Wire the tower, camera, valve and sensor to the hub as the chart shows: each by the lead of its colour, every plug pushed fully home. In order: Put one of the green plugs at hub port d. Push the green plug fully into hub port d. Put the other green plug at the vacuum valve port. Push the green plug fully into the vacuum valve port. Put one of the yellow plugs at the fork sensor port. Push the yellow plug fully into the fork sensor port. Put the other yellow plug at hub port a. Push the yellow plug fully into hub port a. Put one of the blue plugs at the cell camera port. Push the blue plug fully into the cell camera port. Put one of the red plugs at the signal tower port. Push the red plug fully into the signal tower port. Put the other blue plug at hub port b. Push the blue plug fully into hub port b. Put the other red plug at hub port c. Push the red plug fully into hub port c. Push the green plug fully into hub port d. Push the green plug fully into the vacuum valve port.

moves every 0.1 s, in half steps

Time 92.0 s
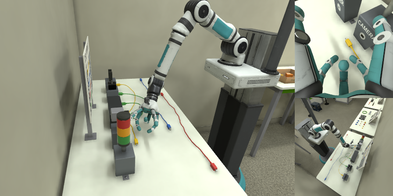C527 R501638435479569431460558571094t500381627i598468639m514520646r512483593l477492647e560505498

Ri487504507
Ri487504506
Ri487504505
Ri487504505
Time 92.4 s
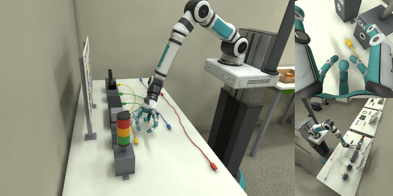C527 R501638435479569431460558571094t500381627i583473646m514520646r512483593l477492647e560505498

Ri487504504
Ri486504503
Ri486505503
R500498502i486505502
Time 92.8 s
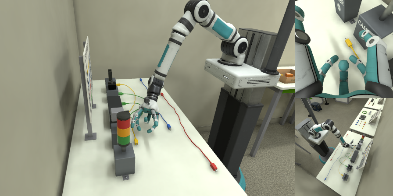C527 R501638435479569431460558571094t500381627i567478650m514520646r512483593l477492647e560505498

R500498500i486505501
R498498498i486504501
R496498496i486504500
R496500496i486504499
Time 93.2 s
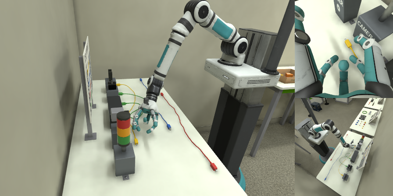C527 R500638434479569431460558571094t500381627i551483651m514520646r512483593l477492647e559506498

R495500494i487505499
R495498494i488504499
R495498494i490504499
R495500494i490503499
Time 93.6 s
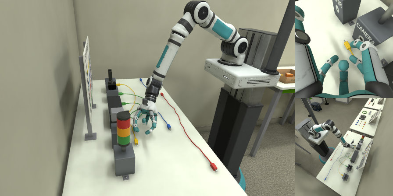C527 R499639432479569431460558571094t500381627i537488650m514520646r512483593l477492647e559507497

R495500493i490503499
R495498493i490503498
R493498493i490503498
R493500493i490503498
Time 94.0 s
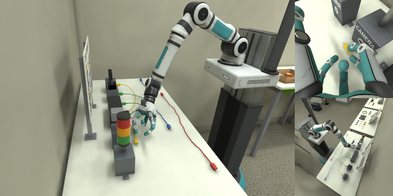C527 R498639430479569431460558571094t500381627i526491648m514520646r512483593l477492647e559508496

R493500493i492503498
R493498493
R493498493
R493500493
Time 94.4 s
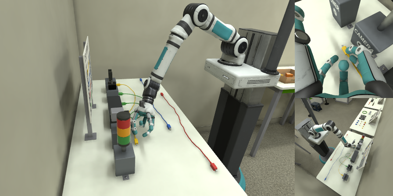C527 R496639428479569431460559571094t500381627i520494647m514520646r512483593l477492647e558510495

R493500495
R493498495
R495498494
R495500494
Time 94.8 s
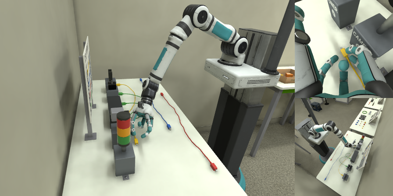C527 R494640426479569431460558571094t500381627i520494647m514520646r512483593l477492647e558511495

R495500494
R497500494
R498498496
R498498498
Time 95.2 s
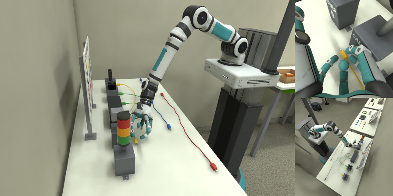C527 R493640425479569431460558571094t500381627i520494647m514520646r512483593l477492647e558512494

hold
hold
hold
R502498496
R499502492
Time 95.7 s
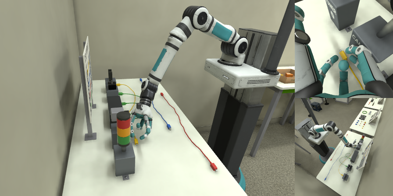C527 R493640424479569431460558571094t500381627i520494647m514520646r512483593l477492647e558513494

R499506490
R499508492
R500510496
R500512500
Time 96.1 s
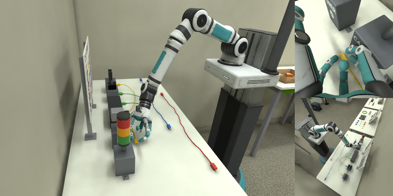C527 R492643422479569431460558571094t500381627i520494647m514520646r512483593l477492647e557515492

R502510502
R502508502
hold
hold
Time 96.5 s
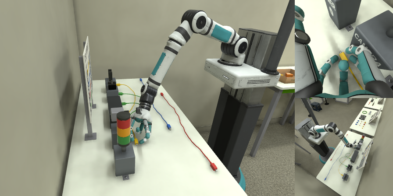C527 R493645422479569431460558571094t500381627i520494647m514520646r512483593l477492647e557517492

R500498504
hold
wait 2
Rm497495500l506502500
hold
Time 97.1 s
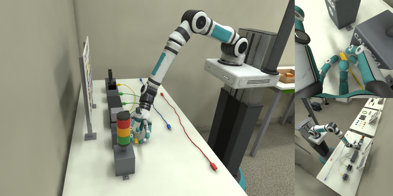C527 R492645422479569431460558571093t500381627i520494647m514519646r512483593l477493647e557517492

Rm497495500
Rm497496500
hold
hold
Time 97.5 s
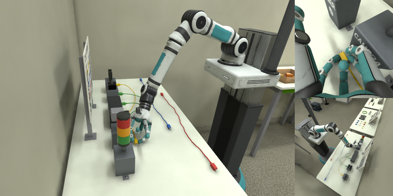C527 R492645422479569431460558571089t500381627i520494647m511514647r512483593l482494647e557517492

hold
Rm499499500
Rm498498500
Rm497498500
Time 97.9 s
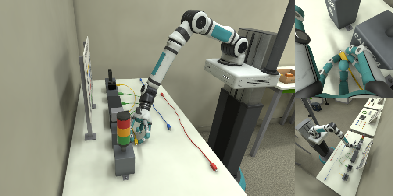C527 R492645422479569431460558571089t500381627i520494647m510513647r512483593l482494647e557517492

Rm497498499
hold
Rm498499498l502501499
Rm499499498
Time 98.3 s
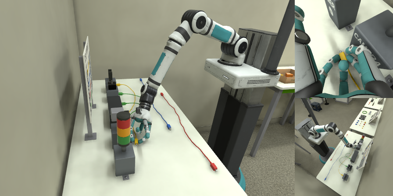C527 R492645422479569431460558571087t500381627i520494647m508512647r512483593l482494647e557517492

Rm494492496l506502500
Rm493490493l510504495
Rm494489493
Rm494490493
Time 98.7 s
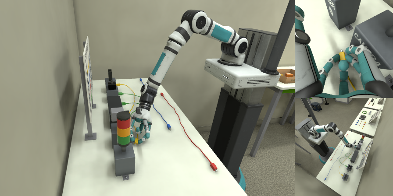C527 R492645422479569431460558571085t500381627i520494647m507508644r512483593l484493647e557517492

Rm492491493
Rm491492493
hold
hold
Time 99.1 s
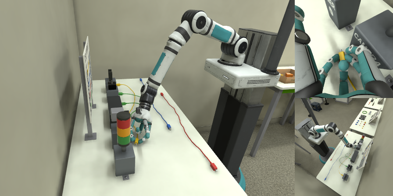C527 R492645422479569431460558571083t500381627i520494647m507506643r512483593l483492647e557517492

hold
hold
R511484509502500498500
R522470516506504495500
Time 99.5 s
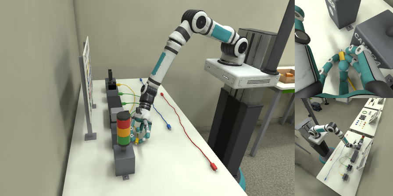C527 R493644423479570431461558571083t500381627i520494647m507506643r512483593l483492647e557516492

R522466520511512491500
R520474520517518488500
R519478522519522488500
R519480524519524488500
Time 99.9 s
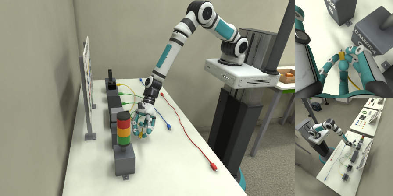C527 R497639427477578442474553581083t500381627i520494647m507506643r512483593l483492647e562506492

R517482528519526490500
R518484530517528492500
R516484532516530496500
R514486535516530498500
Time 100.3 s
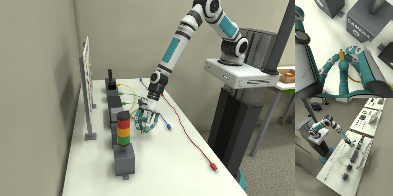C527 R500636433472586457495543590083t500381627i520494647m507506643r512483593l483492647e568498492

R514488535514532502500
R512488535511532505500
R510490537509532507500
R508496537507532509500
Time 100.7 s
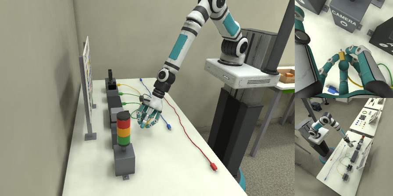C527 R502633441461588473515536592083t500381627i520494647m507506643r512483593l483492647e573493491

R506498536503532512500
R502500534500532514500
R496500533496532517500
R492502533494532517500
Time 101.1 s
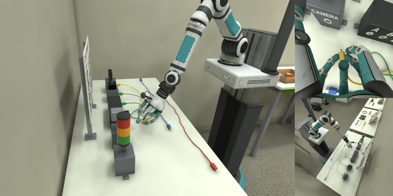C527 R501633448448584484533537587083t500381627i520494647m506506643r512483593l483492647e575492489

R490502533492530517500
R488502534490528517500
R482502534486526518500
R476504535486524516500
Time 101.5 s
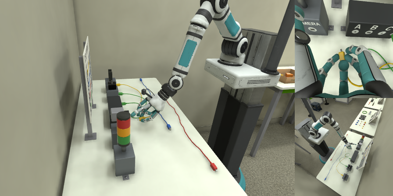C527 R498634455435575490545549575083t500381627i520494647m506506643r512483593l483492647e574494488

R472508533487520514500
R467510532489516509500
R467508530493512507500
R471506526498508504500
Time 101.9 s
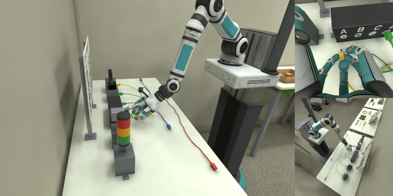C527 R490636461429570492550558565083t500381627i520494647m506506643r512483593l483492647e569499489

R482502514500504502500
hold
hold
hold
Ri506498500
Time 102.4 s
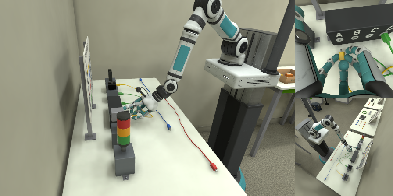C527 R488636463428569494551558564083t500381627i520494647m506506643r512483593l483492647e568500490

Ri509497502
Ri513496504
Ri513496504
Ri513495503
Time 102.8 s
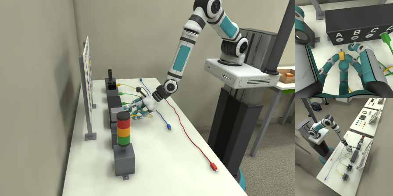C527 R488636463428569494551558564083t500381627i531490650m506506643r512483593l483492647e568500490

Ri513495503
Ri513495502
Ri514496501
Ri514496501
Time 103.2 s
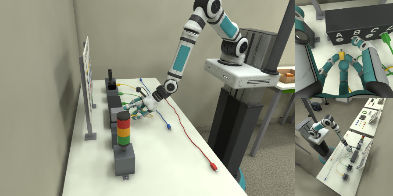C527 R488636463428569494551558564083t500381627i546485653m506506643r512483593l483492647e568500490

Ri514496500
Ri514495499
hold
hold
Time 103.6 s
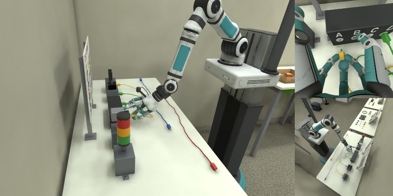C527 R488636463428569494551558564083t500381627i562480652m506506643r512483593l483492647e568500490

hold
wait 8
Ri506498497
Ri514496497
Ri514496497
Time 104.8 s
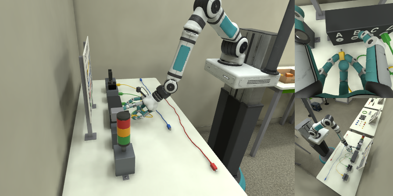C527 R488636463428569494551558564083t500381627i569477650m506506643r512483593l483492647e568500490

Ri514496496
Ri513496495
Ri513496495
Ri513496494
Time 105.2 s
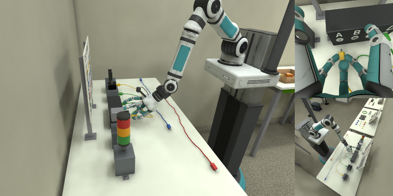C527 R488636463428569494551558564083t500381627i586472645m506506643r512483593l483492647e568500490

Ri513496493
Ri512496493
hold
hold
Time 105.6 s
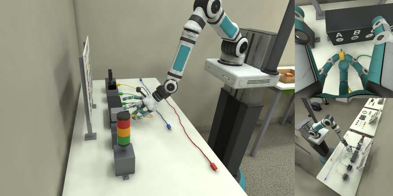C527 R488636463428569494551558564083t500381627i600468638m506506643r512483593l483492647e568500490

R498500502
R492500501500500498500
R488498499
R486496498500500496500
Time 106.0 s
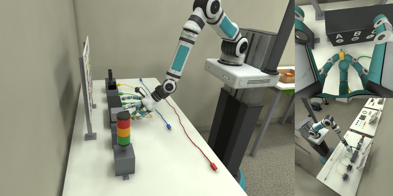C527 R486637462429570494551557564083t500381627i602467637m506506643r512483593l483492647e568500490

R486498498
R486498498500500498500
R486500498502500498500
R486498498502500496500
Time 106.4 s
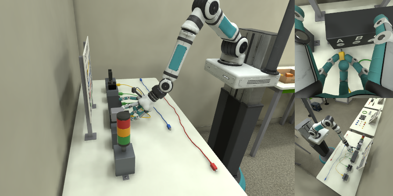C527 R483637461431572494553556564083t500381627i602467637m506506643r512483593l483492647e567501490

R488498497
R492498499500500498500
R494498501
R496498500
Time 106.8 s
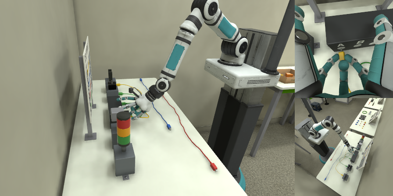C527 R480637461432573495554555564083t500381627i602467637m506506643r512483593l483492647e566502490

R496498502
R496498502
R496498500
R496498500
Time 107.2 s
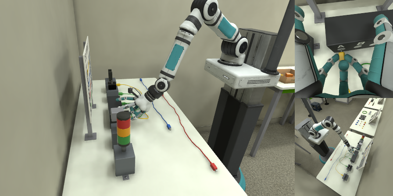C527 R480637460432573495554555564083t500381627i602467637m506506643r512483593l482492647e566503490

R494496501
R494496501
R494496501
R494496501
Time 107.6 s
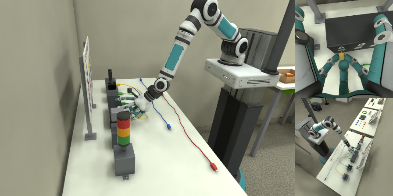C527 R479637460432573495554555564083t500381627i602467637m505507643r512483593l482493647e565503491

R492494501
R492494501
hold
hold
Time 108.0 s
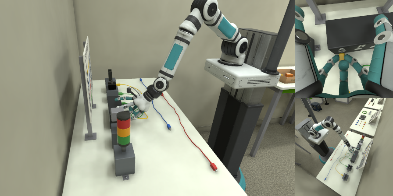C527 R478636460432573495554554564083t500381627i602467637m505507643r512483593l481494647e565503491

hold
R494496503
R494496505
R494496505
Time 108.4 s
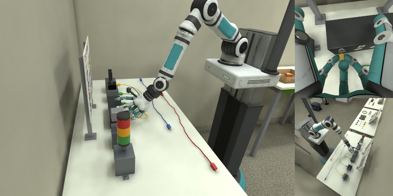C527 R478636460432573494554554564083t500381627i602467637m505506643r512483593l481495647e565503491

R494496505
hold
R494496505
hold
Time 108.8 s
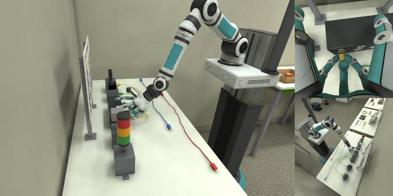C527 R478636460432573494554554564083t500381627i602467637m505506643r512483593l481495647e565503491

hold
hold
R494496503
R494494503
hold
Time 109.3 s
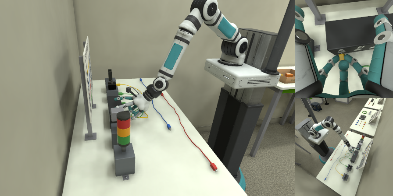C527 R478636460432573494554554564083t500381627i602467637m505506643r512483593l481496647e565503491

hold
hold
Ri506498496m497497498l508501497
Ri510497492m503505500l495498500
hold
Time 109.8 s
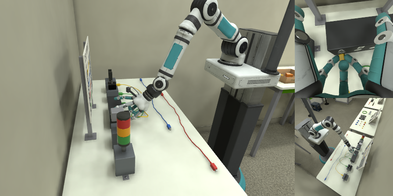C527 R477636460432573494554555564083t500381627i606466634m506507643r512483593l480496647e565503491

R496496504m503505500l495498500
Ri502499498m504505500l495498500
R502496502m504505500l499499500
Rm505506502l501499500
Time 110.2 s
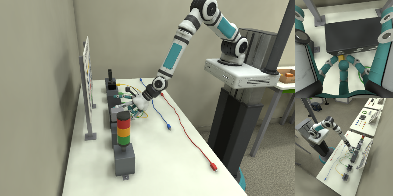C527 R477636460432573495554555564088t500381627i611464630m510513642r512483593l474494647e565503491

Rm505507504
Rl502499500
hold
Rm500501501l501500499
